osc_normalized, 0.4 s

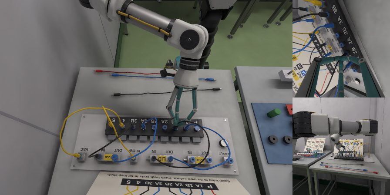R 598 -268 88, 65 -12 -75, -31 86 -41, 0, tips 0 -6 199, 1 1 198, -6 2 199. Base. Camera 762 -381 654, -43 0 -90, 3 100 -1

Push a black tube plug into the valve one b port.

[-0.002, -0.003, -0.013, 0.000, 0.000, 0.000, 0.67, 0.000, 0.007, -0.003, 0.000, 0.000, 0.000, 0.000, 0.000, 0.000, 0.000, 0.000, 0.000]
